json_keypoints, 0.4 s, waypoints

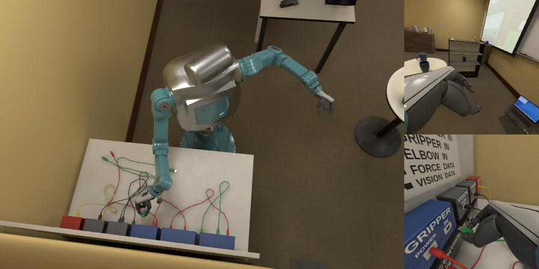R 479 -547 174, 59 -33 -73, -50 -87 -1, 3, tips 17 35 124, 16 60 125, 7 45 62. L 391 559 232, 69 -32 -64, -42 -91 0, 17, tips 15 -25 124, 15 -69 125, 6 -43 74. Base. Camera 831 -292 1781, -36 11 -92, 39 92 -4
{"right": {"points": [407.9, -507.4, 262.5, 484.6, -537.3, 174.5, 473.2, -557.1, 174.3], "thumb": [17.2, 34.5, 123.8], "index": [15.5, 59.8, 125.5], "middle": [6.7, 45.0, 61.8]}, "left": {"points": [307.7, 598.0, 308.9, 383.0, 542.3, 231.7, 398.5, 575.6, 231.6], "thumb": [14.9, -24.7, 124.4], "index": [15.2, -69.4, 125.4], "middle": [6.3, -43.4, 73.7]}, "base": [0.0, 0.0, 0.000]}

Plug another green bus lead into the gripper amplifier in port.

{"right": {"points": [412.6, -509.2, 261.7, 488.5, -540.9, 173.8, 478.8, -558.3, 173.9], "thumb": [18.4, 49.8, 118.7], "index": [18.1, 44.3, 119.6], "middle": [6.6, 45.0, 61.7]}, "left": {"points": [307.4, 597.9, 308.6, 382.8, 541.6, 231.8, 398.7, 575.8, 231.6], "thumb": [14.4, -24.8, 124.7], "index": [15.1, -69.0, 125.4], "middle": [5.9, -44.5, 73.0]}, "base": [0.1, 0.7, 0.000]}
